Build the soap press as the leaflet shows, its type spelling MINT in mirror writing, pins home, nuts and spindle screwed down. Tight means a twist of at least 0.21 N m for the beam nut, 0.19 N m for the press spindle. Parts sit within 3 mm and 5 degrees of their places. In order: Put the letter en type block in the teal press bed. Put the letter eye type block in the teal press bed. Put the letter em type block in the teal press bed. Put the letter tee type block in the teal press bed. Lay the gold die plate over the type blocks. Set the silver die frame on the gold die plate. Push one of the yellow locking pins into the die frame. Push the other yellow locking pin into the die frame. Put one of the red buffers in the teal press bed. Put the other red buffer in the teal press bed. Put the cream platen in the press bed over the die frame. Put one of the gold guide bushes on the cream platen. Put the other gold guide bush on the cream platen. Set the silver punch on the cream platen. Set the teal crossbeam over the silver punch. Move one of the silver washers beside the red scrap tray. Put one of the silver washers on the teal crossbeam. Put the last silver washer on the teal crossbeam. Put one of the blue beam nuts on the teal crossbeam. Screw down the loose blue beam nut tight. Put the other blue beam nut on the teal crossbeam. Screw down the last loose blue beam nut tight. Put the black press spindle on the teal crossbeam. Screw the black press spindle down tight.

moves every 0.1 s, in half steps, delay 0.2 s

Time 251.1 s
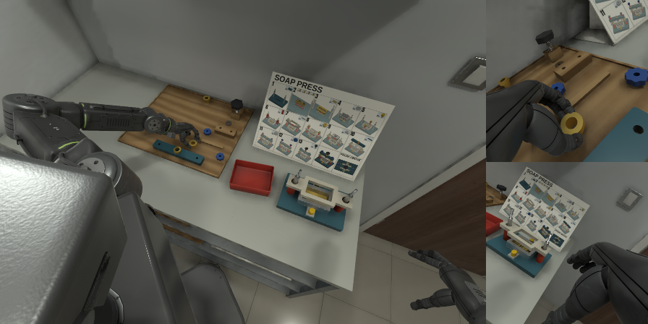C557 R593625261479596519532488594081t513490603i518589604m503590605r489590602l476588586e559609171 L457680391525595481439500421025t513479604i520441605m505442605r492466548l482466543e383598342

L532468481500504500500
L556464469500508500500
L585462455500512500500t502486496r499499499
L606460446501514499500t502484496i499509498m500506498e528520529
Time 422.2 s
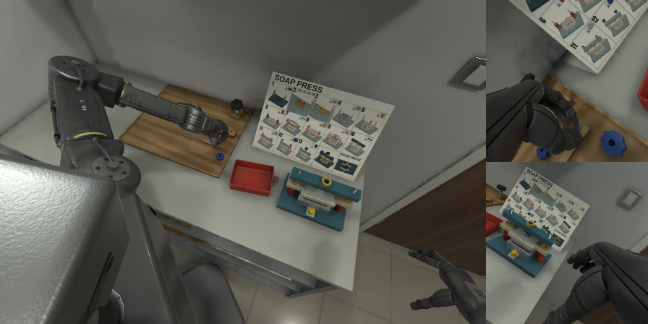C557 R593625261479596519532488594081t513490603i518589604m503590605r489590602l476588586e559609171 L487667384500600500437500422021t513478604i520446605m505444605r492465547l482465543e404589362

L613430428
L619436431500502500500
L626442432500504500500e636540533
L632448435500506500500e652518526
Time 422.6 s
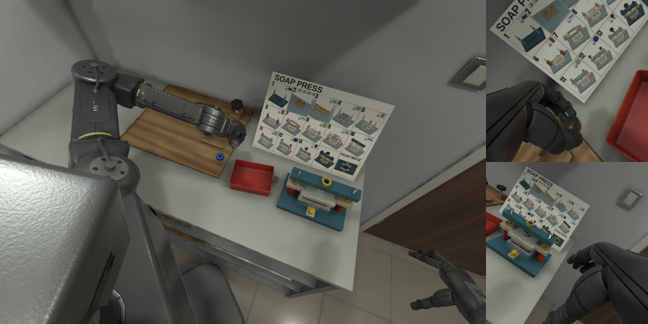C557 R593625261479596519532488594081t513490603i518589604m503590605r489590602l476588586e559609171 L503655372500600500438500422021t513478604i520446605m505444605r492465547l482465543e415594367

L634452438500506500500e657488519
L633456442503508500500e655462509
L632456441503510500500e654450497
Re500504503 L630460437501510499500e648442484
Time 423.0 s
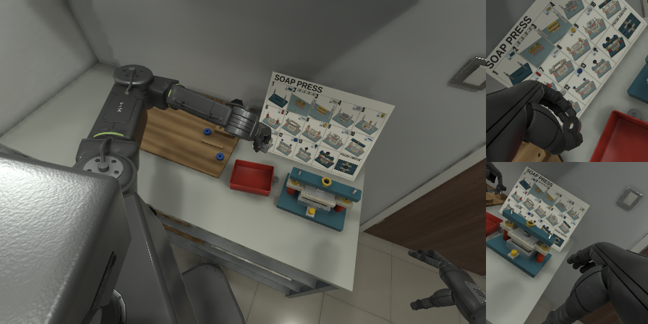C557 R593625261479596519532488594081t513490603i518589604m503590605r489590602l476588586e559609171 L524647362500600499436499423021t513478604i520446605m505444605r492465547l482465543e437598371

L629464435501512499500e642432472
L629470435501512499500e637428461
L627474434501514499500t502487497r500499500e634422447
L625476431501516499500e630426434
